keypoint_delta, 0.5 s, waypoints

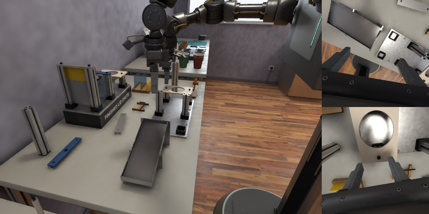R 37 363 1002, 0 100 0, -12 0 -99, 58. L -19 235 616, 0 100 0, -1 0 100, 110. Base. Camera 1301, 0 47 88, 100 -1 0

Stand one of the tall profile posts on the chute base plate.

R537416599456500491548500508 L500500501501500499501499499 B500500500
